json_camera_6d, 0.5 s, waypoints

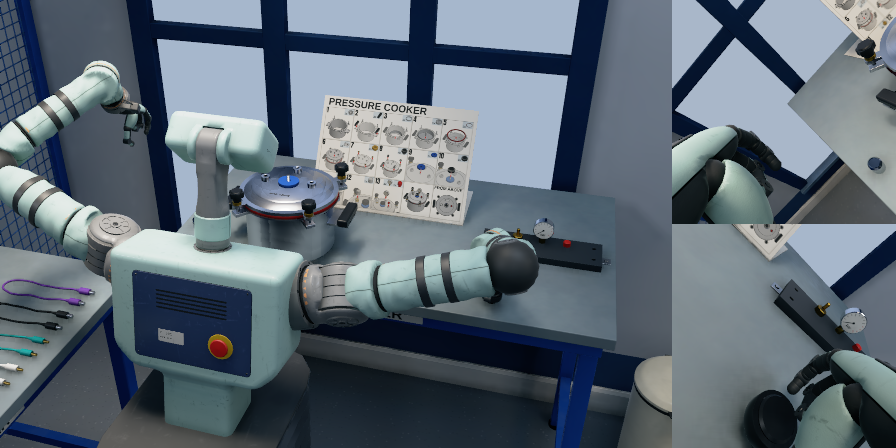R 353 155 1754, 1 86 52, 45 -46 76, 36, tips 13 6 94, 13 73 95, 5 36 63. L -465 -200 1842, 1 86 51, -29 49 -82, 37, tips 13 -5 95, 13 -73 96, 6 -36 62. Base. Camera 1924, -1 -85 -52
{"right": {"position": [0.353, 0.155, 1.754], "rotation": [-0.893, -0.229, 0.387, 0.450, -0.465, 0.762], "gripper": 0.036, "thumb": [0.013, 0.006, 0.094], "index": [0.013, 0.073, 0.095], "middle": [0.005, 0.036, 0.063]}, "left": {"position": [-0.465, -0.200, 1.842], "rotation": [0.956, 0.144, -0.254, -0.292, 0.491, -0.820], "gripper": 0.037, "thumb": [0.013, -0.005, 0.095], "index": [0.013, -0.073, 0.096], "middle": [0.006, -0.036, 0.062]}, "base": [0.000, 0.000, 0.000]}

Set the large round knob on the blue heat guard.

{"right": {"position": [0.354, 0.163, 1.760], "rotation": [-0.893, -0.230, 0.387, 0.450, -0.471, 0.759], "gripper": 0.025, "thumb": [0.013, 0.013, 0.090], "index": [0.013, 0.067, 0.092], "middle": [0.005, 0.036, 0.062]}, "left": {"position": [-0.465, -0.201, 1.842], "rotation": [0.956, 0.144, -0.255, -0.292, 0.492, -0.820], "gripper": 0.037, "thumb": [0.013, -0.004, 0.096], "index": [0.013, -0.073, 0.096], "middle": [0.006, -0.037, 0.062]}, "base": [0.000, 0.000, 0.000]}
